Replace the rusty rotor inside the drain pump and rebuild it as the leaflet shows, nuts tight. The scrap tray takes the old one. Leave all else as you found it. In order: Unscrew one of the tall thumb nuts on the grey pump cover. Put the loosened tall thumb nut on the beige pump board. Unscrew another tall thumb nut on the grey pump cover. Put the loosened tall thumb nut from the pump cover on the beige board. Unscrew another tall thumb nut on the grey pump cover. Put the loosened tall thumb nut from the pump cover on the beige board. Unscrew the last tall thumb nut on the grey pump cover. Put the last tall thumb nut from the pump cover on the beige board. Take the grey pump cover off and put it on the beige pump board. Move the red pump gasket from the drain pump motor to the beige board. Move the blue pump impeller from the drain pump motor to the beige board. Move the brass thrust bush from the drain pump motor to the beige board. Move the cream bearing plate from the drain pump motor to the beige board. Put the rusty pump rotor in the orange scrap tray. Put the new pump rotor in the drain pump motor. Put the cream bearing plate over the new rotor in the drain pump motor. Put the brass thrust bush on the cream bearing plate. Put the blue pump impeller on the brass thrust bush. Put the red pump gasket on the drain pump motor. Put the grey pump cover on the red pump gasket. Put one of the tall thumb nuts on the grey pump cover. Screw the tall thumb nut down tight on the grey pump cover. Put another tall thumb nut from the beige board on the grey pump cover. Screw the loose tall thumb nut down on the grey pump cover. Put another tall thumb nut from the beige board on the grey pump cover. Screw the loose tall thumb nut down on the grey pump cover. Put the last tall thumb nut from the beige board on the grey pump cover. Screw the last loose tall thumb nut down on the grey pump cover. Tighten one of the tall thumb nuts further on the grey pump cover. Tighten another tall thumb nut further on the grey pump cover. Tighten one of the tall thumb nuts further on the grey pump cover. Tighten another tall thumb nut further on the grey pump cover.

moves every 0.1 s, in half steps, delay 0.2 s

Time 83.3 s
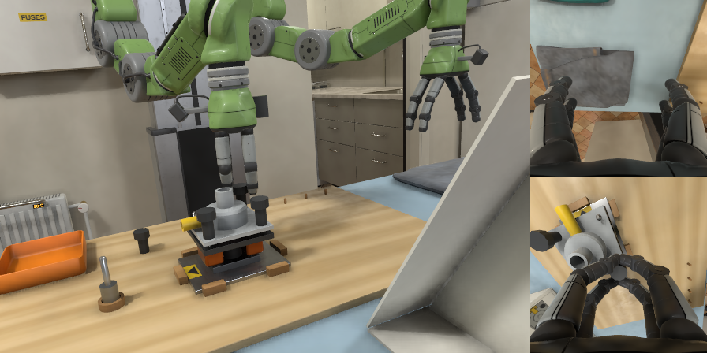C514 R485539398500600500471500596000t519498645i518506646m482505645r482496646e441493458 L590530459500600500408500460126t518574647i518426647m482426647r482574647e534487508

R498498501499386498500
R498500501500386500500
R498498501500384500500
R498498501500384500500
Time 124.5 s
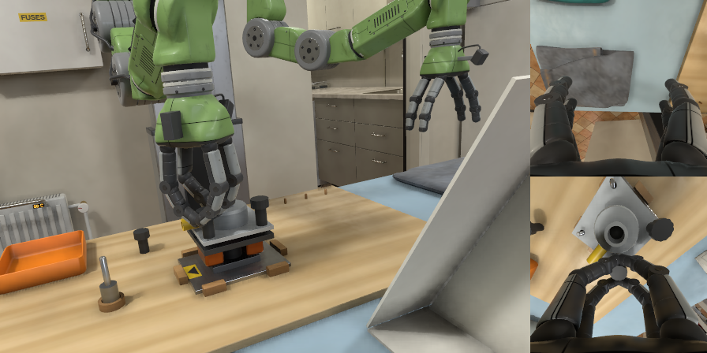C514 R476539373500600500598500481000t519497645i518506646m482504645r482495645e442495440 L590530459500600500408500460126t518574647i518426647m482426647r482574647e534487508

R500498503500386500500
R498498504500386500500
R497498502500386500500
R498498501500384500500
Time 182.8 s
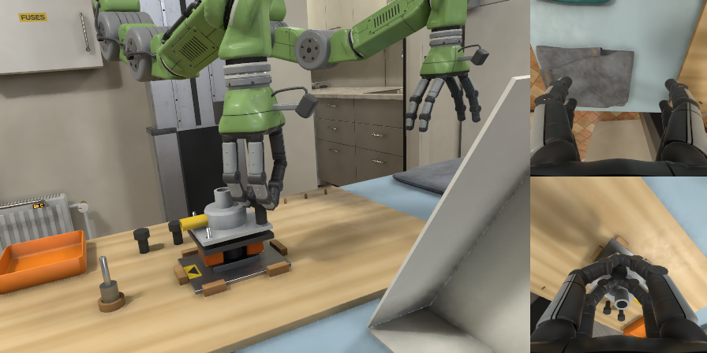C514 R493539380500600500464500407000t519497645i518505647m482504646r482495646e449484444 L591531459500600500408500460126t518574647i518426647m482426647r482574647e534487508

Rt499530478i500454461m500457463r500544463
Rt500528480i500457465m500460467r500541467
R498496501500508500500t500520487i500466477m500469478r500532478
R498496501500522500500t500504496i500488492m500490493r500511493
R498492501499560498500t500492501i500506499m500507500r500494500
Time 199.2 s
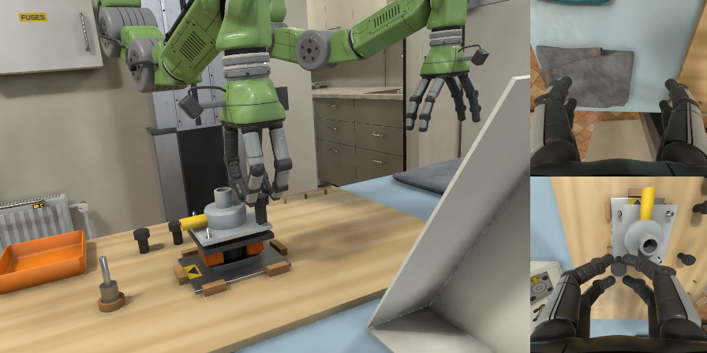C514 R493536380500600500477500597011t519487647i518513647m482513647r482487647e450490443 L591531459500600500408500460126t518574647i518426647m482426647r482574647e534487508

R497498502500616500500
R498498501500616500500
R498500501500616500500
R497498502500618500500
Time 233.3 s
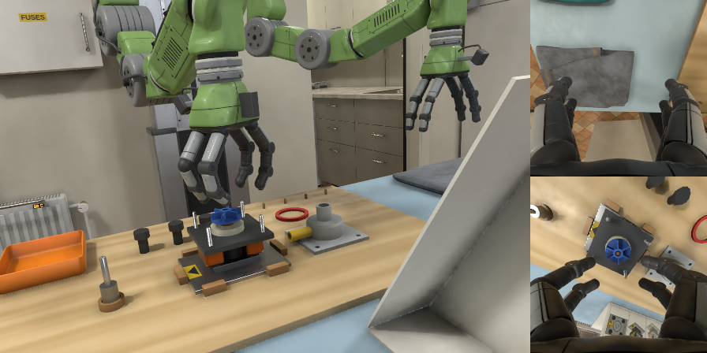C514 R484537383500600500558500582053t518465636i518534634m482534634r482466634e445496446 L591531459500600500408500460126t518574647i518426647m482426647r482574647e534486509

R500528503499500498500t500503498i500497499m500496499r500503499
R497522502t500502500i500497500r500503500
R496514501t500496503i500496499m500496499r500504499
R496508501t500501500i500498500m500498500r500502500
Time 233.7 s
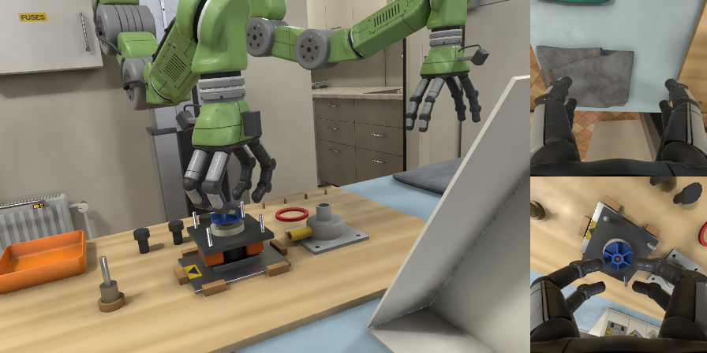C514 R484544383500600500558500582037t518474631i518527631m482526630r482473631e444498447 L591531459500600500408500460126t518574647i518426647m482426647r482574647e534486509

R498504501t500503499
R498502501t500504498
hold
hold
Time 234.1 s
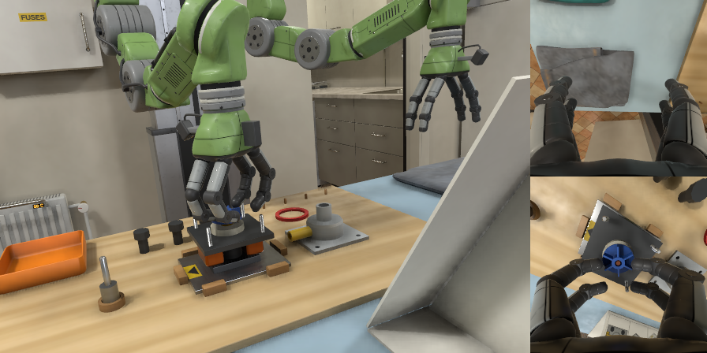C514 R484546383500600500558500582033t518475631i518524630m482524630r482476630e444499447 L591530459500600500408500460126t518574647i518426647m482426647r482574647e534486509

Rt500502500i500497500m500498500r500503500
Rt500504500i500495500m500495500r500505500
Rt500504500i500495500r500505500
Rt500504500i500495500m500495500r500505500
Rt500503500i500495500m500495500r500505500
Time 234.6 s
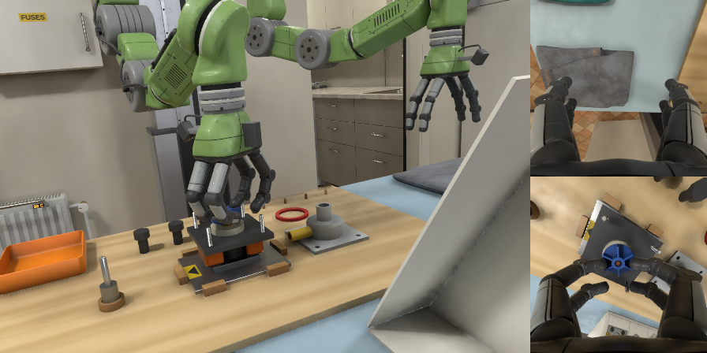C514 R484546383500600500558500582025t518479631i518520631m482520630r482480631e444499447 L591531459500600500408500460126t518574647i518426647m482426647r482574647e534486509

Ri500495500m500495500r500505500
Rt500503500i500495500m500495500r500505500
Rt500504500i500495500m500495500r500505500
Rt500504500i500495500m500495500r500505500
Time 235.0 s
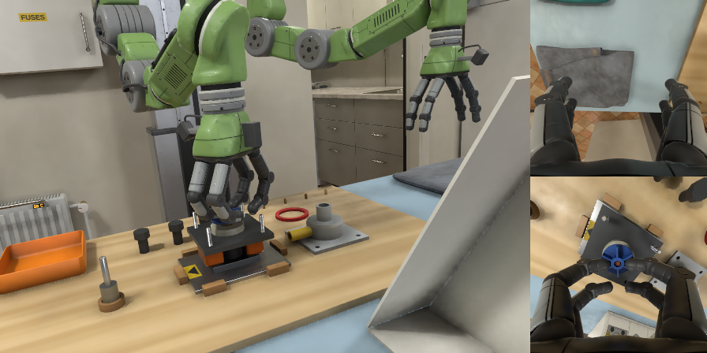C514 R484546383500600500558500582017t518482631i518515631m482515630r482485631e444499447 L591531459500600500408500460126t518574647i518426647m482426647r482574647e534486509

Rt500505499i500494499m500495500r500505500
Rt500500499i500499499m500495500r500505500
Rm500495500r500505500
Rm500495500r500505500
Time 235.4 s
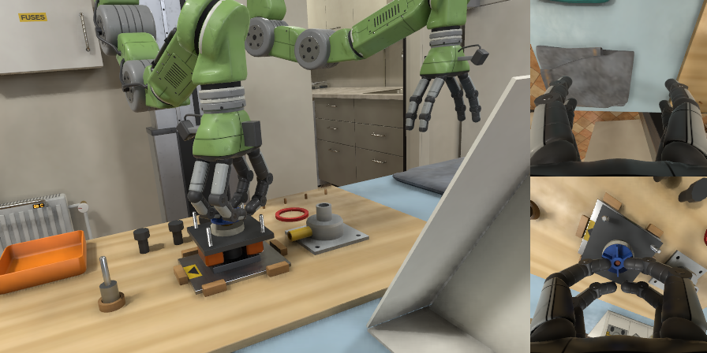C514 R484546383500600500558500582015t518483631i518515632m482508630r482492631e444498447 L591531459500600500408500460126t518574647i518426647m482426647r482574647e534486509

Rt500504499i500495498m500498499r500502499
Rt500508497i500490495m500494495r500506495
Rt500510495i500486493m500490492r500510492
R497496502t500510495i500485492m500490493r500511493
R497494502t500510495i500484492m500490494
R498490501t500511494
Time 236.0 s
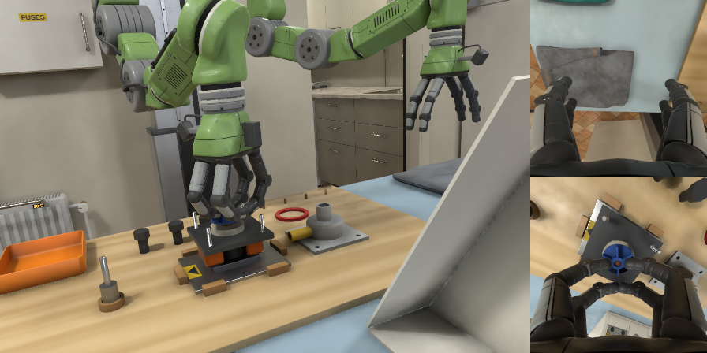C514 R484546383500600500558500582015t518484631i518515631m482506629r482494629e444499447 L591531459500600500408500460126t518574647i518426647m482426647r482574647e534486509

R498484501
R498478501
R497476502
R498470504
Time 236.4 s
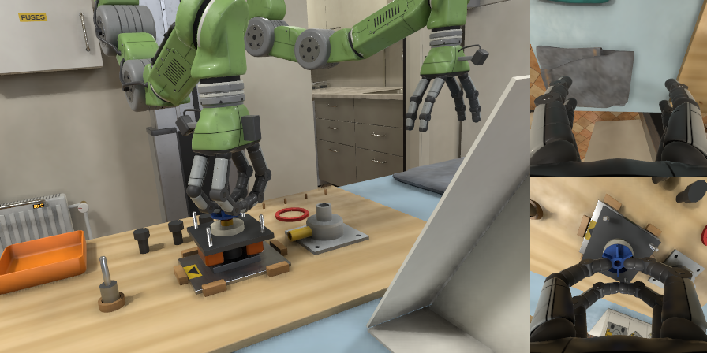C514 R484543383500600500558500582014t518484631i518515632m482506629r482495629e444498447 L591531459500600500408500460126t518574647i518426647m482426647r482574647e534486509

R494468502
R474478501500508500500
R448492503500518500500
R422500504501528502500
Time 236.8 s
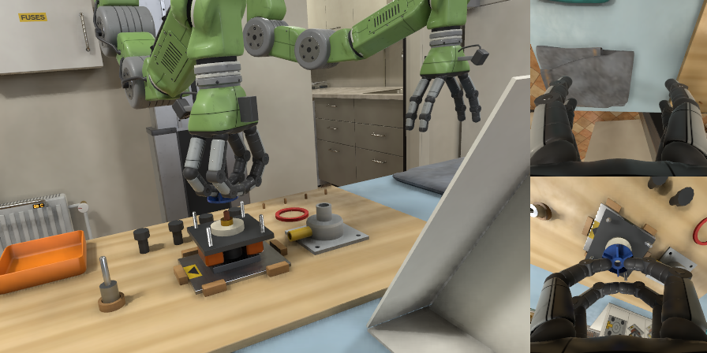C514 R482537383500600500560500580014t518484631i518515632m482506629r482495629e444497446 L591531459500600500408500460126t518574647i518426647m482426647r482574647e534486509

R402504503501536502500
R393516505500540500500
R394532506500540500500
R413554505501532502500
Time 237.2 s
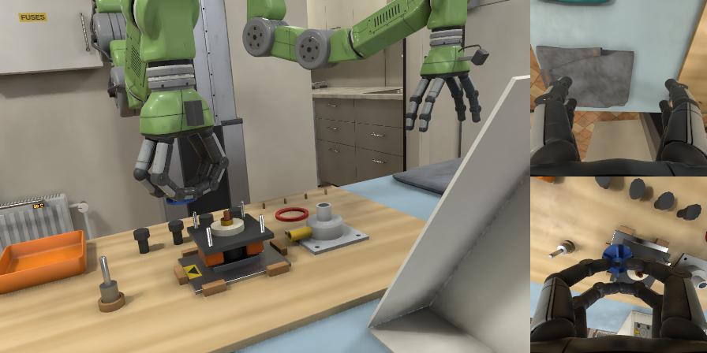C514 R462539383500600500578500563014t518484631i518515632m482506629r482495629e434502451 L590530459500600500408500460126t518574647i518426647m482426647r482574647e534486509

R436570504501524502500
R453568504501518502500
R462558502498514501500
R472546502498510501500
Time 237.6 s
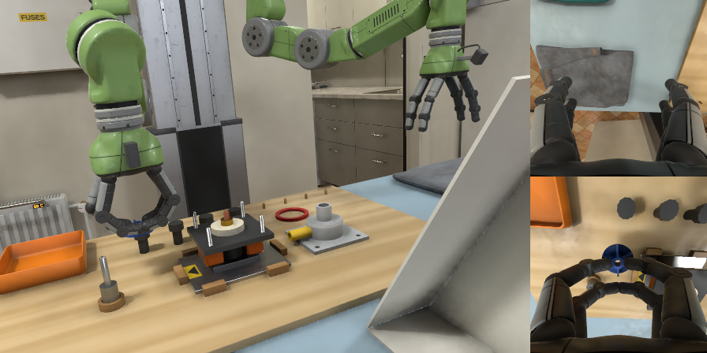C514 R447552384500600501589500546014t518484631i518515632m482506629r482495629e427508456 L590530459500600500408500460126t518574647i518426647m482426647r482574647e534486508

R481536504500506500500
R490528503
R497522502497502500500
R500516503
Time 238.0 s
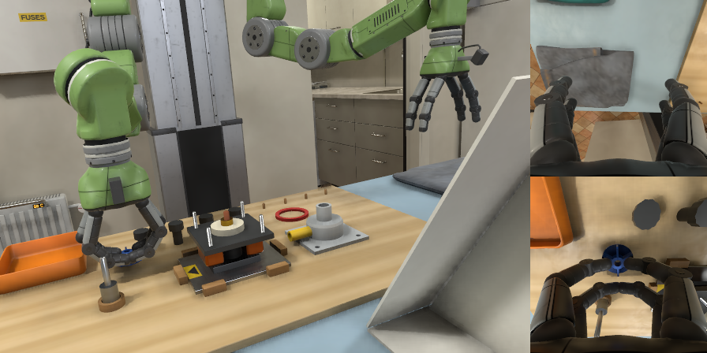C514 R443561384500600501591500541014t518484631i518515632m482506629r482495629e425510458 L590530459500600500408500460126t518574647i518426647m482426647r482574647e534486508

R500510503
R498506501
R497504502
hold
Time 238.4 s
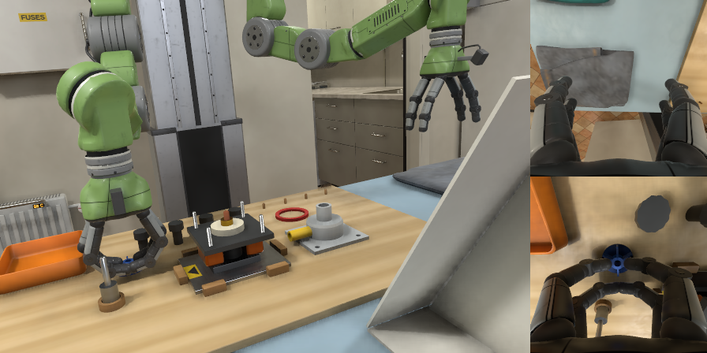C514 R443564384500600500591500540014t518484631i518515632m482506629r482495629e425510459 L590530459500600500408500460126t518574647i518426647m482426647r482574647e534486508

hold
Rt500506497i500491496m500494497r500506497
Rt500500501i500499500m500499500r500501500
Rt500499500i500501500m500501500r500499500
Rt500498500i500502500m500502500r500498500
Rt500497500i500503500m500502499r500498499
Rt500496500i500503500m500502499r500497499
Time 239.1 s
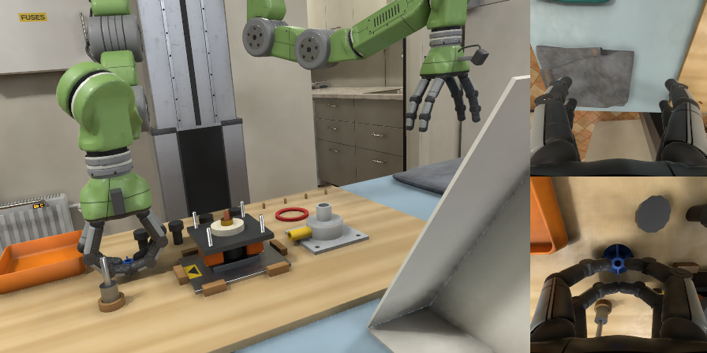C514 R443564384500600500591500540015t518484631i518515631m482507630r482493630e425510459 L591531459500600500408500460126t518574647i518426647m482426647r482574647e534486508

Rt500491500i500509500m500512500r500488500
Rt500488500i500515499m500517501r500482501
Rt500493500i500512499m500516501
Rt500498500i500504499m500510501
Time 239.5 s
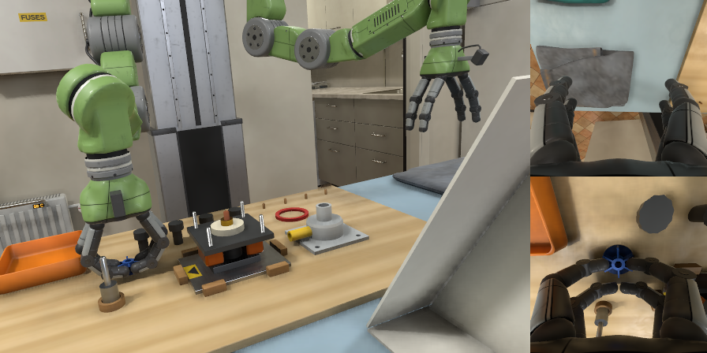C514 R442564384500600500591500540028t518477631i518521631m482513629r482487629e424510459 L590530459500600500408500460126t518574647i518426647m482426647r482574647e534486508

hold
Rt500501499i500497500
R498496501t500501499
R498494501
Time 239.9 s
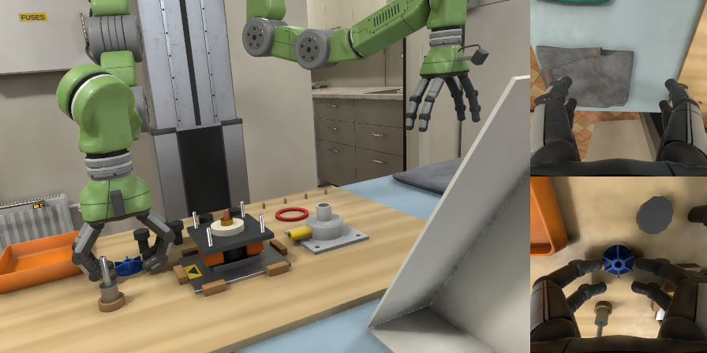C514 R442564384500600500591500540040t518473631i518528630m482526630r482474630e424510459 L590530459500600500408500460126t518574647i518426647m482426647r482574647e534486508

R498490501
R498484501
R498476501
R500468503
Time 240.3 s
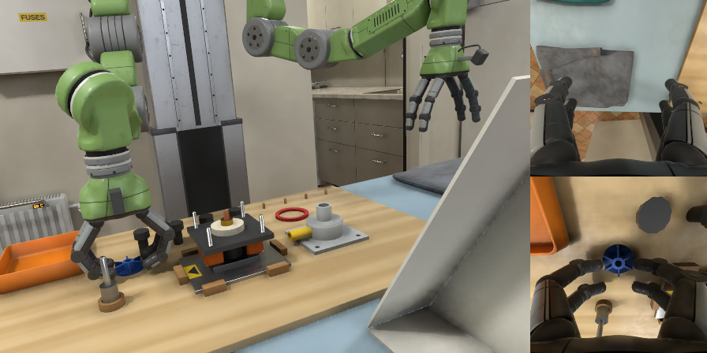C514 R442563384500600500591500540037t518473630i518527630m482526630r482474630e424510459 L590530459500600500408500460126t518574647i518426647m482426647r482574647e534486508

R506460501500498500500
R519454499500494500500
R536444499503488500500
R556430499503480500500
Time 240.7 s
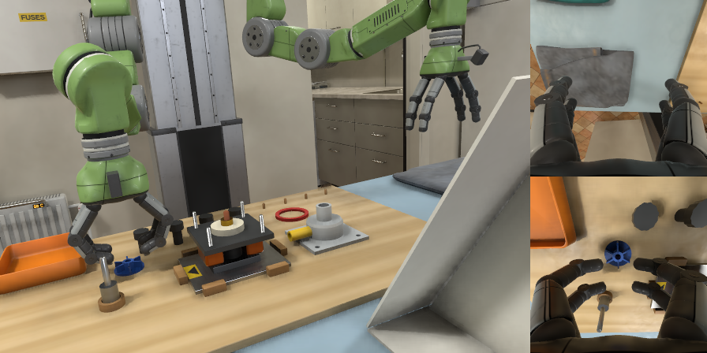C514 R443555384500600499591500542037t518473630i518527630m482526630r482474630e425509458 L590530459500600500408500460126t518574647i518426647m482426647r482574647e534486508

R575430498500474500500
R591440497500470500500
R596456498500468500500
R592476498500470500500
